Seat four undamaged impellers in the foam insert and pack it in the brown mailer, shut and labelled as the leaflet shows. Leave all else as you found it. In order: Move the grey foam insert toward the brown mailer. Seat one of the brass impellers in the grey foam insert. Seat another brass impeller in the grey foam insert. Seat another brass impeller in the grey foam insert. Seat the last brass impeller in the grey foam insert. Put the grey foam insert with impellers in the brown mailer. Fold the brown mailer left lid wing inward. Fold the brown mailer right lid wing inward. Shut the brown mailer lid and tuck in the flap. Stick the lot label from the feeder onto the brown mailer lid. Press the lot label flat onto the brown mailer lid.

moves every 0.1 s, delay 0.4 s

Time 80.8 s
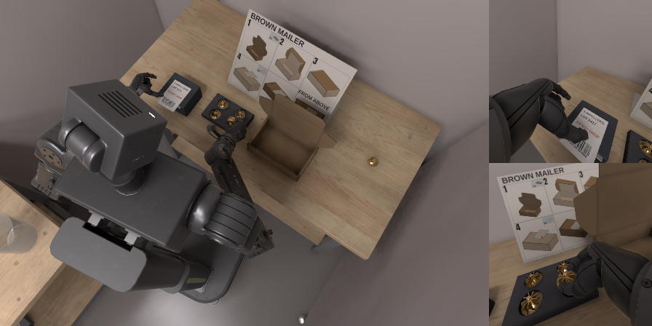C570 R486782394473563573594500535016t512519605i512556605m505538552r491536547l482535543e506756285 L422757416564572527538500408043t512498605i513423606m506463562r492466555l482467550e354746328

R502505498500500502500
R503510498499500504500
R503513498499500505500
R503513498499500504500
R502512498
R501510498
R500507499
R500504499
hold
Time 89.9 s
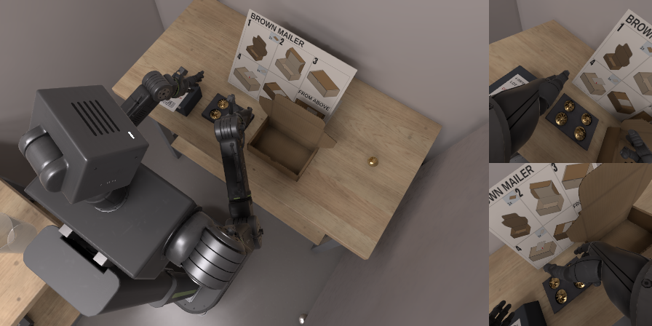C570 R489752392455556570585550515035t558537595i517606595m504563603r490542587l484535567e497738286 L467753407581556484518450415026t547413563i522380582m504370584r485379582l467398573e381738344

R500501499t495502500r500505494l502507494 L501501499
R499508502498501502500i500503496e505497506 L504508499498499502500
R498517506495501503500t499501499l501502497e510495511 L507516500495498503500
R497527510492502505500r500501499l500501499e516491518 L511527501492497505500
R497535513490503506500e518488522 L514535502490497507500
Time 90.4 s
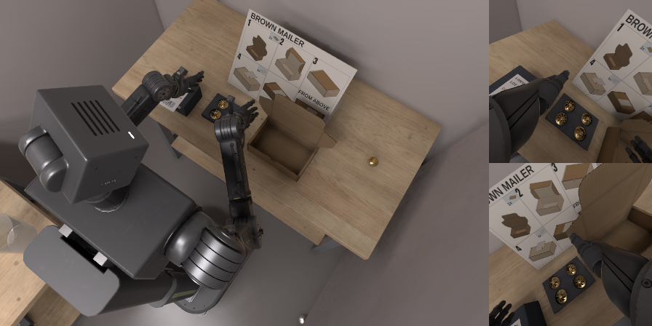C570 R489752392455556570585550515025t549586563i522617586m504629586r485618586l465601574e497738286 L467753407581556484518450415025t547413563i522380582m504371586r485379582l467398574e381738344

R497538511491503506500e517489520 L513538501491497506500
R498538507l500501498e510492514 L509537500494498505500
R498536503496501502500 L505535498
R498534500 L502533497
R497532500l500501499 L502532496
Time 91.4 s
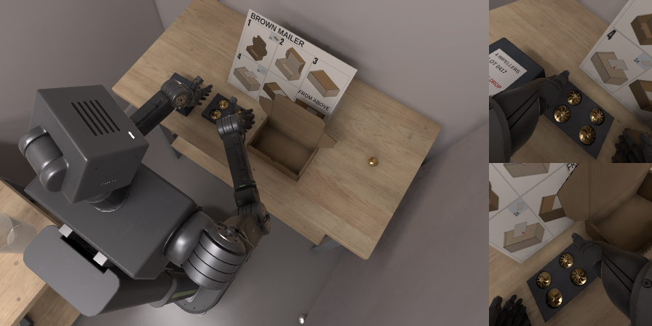C570 R487776398453561564581558505024t547587562i522618585m504629586r485622582l467603572e502734294 L472776407577561480525442423025t547413563i522380582m504371586r485379582l466398573e390739345

R489500505l500500499 L510500492e501499505
R489499505m500499501 L510500492e500499506
R492499504501500501500l500499501 Ll500501500e500499505
Lm501503504r500501502
R495498502m500496504 Lr500503504l501502502
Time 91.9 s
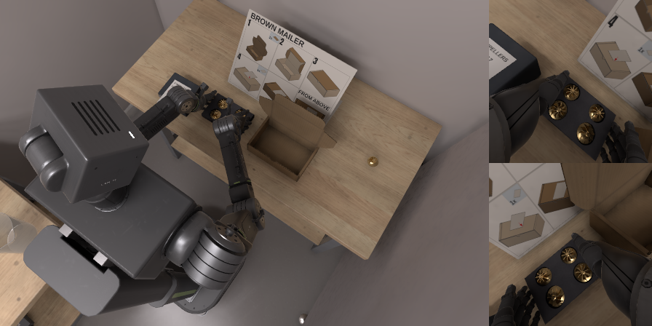C570 R483781400453561564581558504025t547587562i522618585m504630584r485622581l466604570e498734297 L476780405577561480526442423026t547413563i522380582m503370584r485378581l466396570e392740344

Rm500496505r500498503l500498502 Lm501504505r500502503
Rr501497504l500497503 Lm501504505r500504505l501503503
Rl500498502 Lm501505505l501503503
Rm500495505l500497502 Lm501505506l501503502
Rm500495505l501498502 Lm501505506l501503502
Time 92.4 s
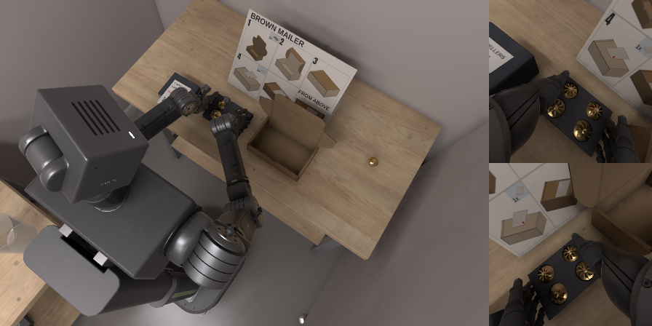C570 R482781401454562563582557504025t547587562i522618585m504631583r485623580l466605569e497734298 L477781404576562480526443422027t547413563i522380582m503368582r485376579l466394569e391739345

Rm500495505l501498501 Ll501502501
Rl500499500 Ll501502501
Rl500499500 Ll500501500
Rm500495506l500499499 Lm500506506l500501500
R496497502r501497503l500499499 L504498496l500500499
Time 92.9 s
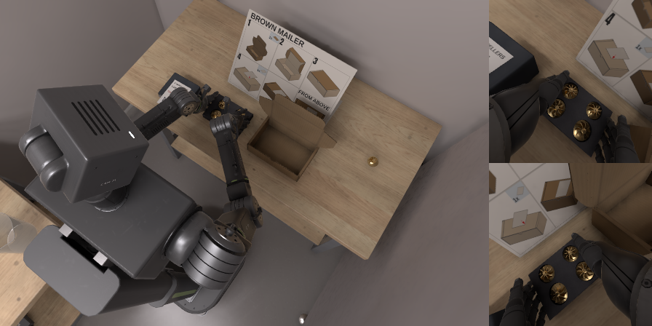C570 R482781401454562563582557504025t547587562i522618585m504630584r485622581l466604570e497734298 L477781404576562480526443422026t547413563i522380582m504370584r485378581l466396570e391739345

R495496502l500500499 L504496496l500500499
R495492502m500493508r501496505l500500499 L504493496m501507507r501504504l500500498
R495489501r501495506l500500499 L504490496l500500498
R496484501m501492509l500500498 L504485496m502507508l501500498
R496480501m502491510l500500498 L504481496m502507508r502505506l501500498
R495478502l501501497e505498503 L505479496r502505506l501499497
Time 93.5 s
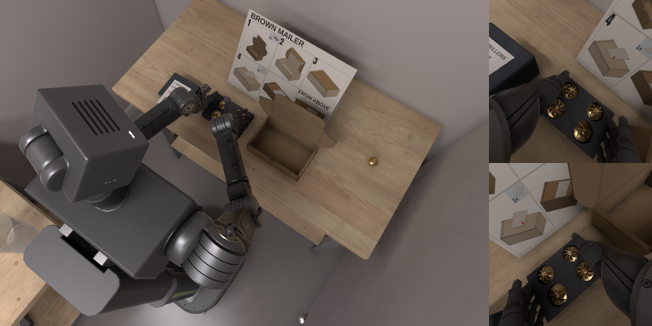C570 R482781401454562563582557503025t547587562i522618584m503631583r485624579l466606568e497734298 L477780404576562481527443422026t547413563i522380582m503369583r484377580l466395569e391739345

R495479502m502490511r502494507l501501497 L505480496m502508509l500499497
R495483502l500501497 L505484496r502507508l500499497
Rr503493508l500501497 Lm502509510l500500497
Rl500501497 Lm503510511r502508509
Ri500502497m503489512r503492509l500501497 Ll500500497
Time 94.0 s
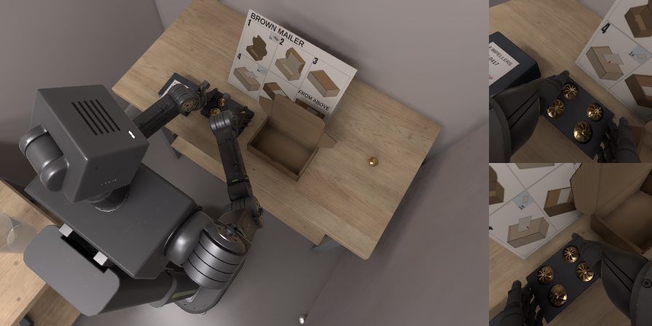C570 R482775401454562564582557503026t547587562i522618584m503631582r484624579l466607567e498734298 L477775404576562481527443423027t547413563i522380582m503368582r485376578l466393566e391739346

Rm503488513r503491509l500500497 Lm503511512r502509510l500502502
Rr503491510 Ll501503507
Rm503487514r503489511l500498502 L505498495m503512513r503510511l501504508
R495492502r503490510l500498505 L505493495m503513514
R494485502m502486514r503489511l501497505 L505487495r503511512l500504505
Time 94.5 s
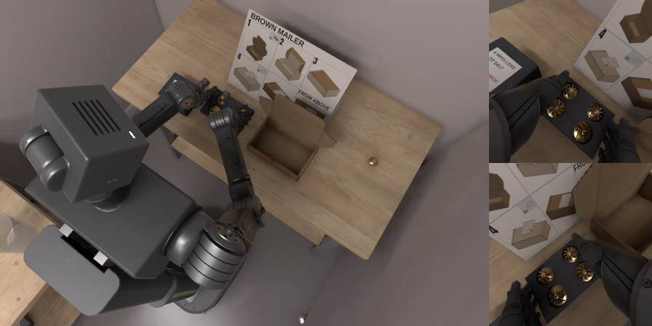C570 R482772401455562564582557503026t547587562i522619584m503632582r485624579l466607566e499733298 L477772405576562481528443423027t547413563i522380582m503368581r484375578l466393563e391739346

R494476502m502486514l501498503 L506478495m503514515r503512512l500504505
R494469501m502486514l501498503 L506470494m503515515r503512512l500503504
R496466495m502484515r502490511l500498503e513496501 L508467487m503515515r503513512l500503503
R498467486r502489511e526494496 L511468478r503512512l500502503
R506475476m502483515r502489511l500496505e540493488 L519476468m502516515r503512512e504500499
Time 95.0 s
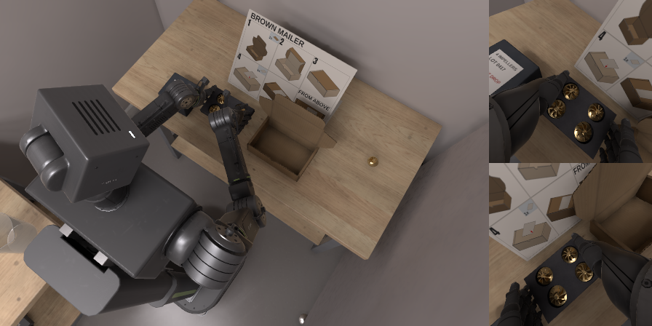C570 R483770401455563564582557502025t547587562i522618584m504631583r485623580l466606568e499733298 L476770405576563482528443423027t547413563i522380582m504368582r485376579l466395569e391739346

R515485469m502483515r503488512l501496505e548491480 L529486460e506500500
R524493466m502483515l501496505e548492473 L537494458r504513513l500501501e510500505
R530497467502498503500e542493468 L543498459m502517516e517499506
R533498469m502483516r503488512e535494466 L547499461e522498510
R535498472m503482516l500498502e530493465 L549499463498503497500m502517516e525496514
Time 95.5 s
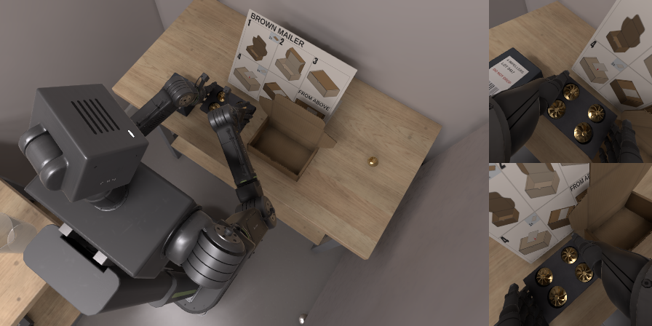C570 R485759396456563564583556502025t547587562i522618584m503630584r485622581l466604571e506732297 L478759400576563482529444422026t547413563i522380582m504369583r485377580l467398573e392739347

R535499473e527492465 L549499464m502517516r504514512l500499499e527494518
R535499473l500499501e526491465 L549499464l500499498e529492520
R536499473502498503500m503481516l500499501e525489465 L550499464m502518516e531490521
R536499474e523487465 L550499464498503496500m502519516r504514513l499499498e534489520
R536499474m503481517r504488511l500499500e522486465 L549499465l499499497e536487519
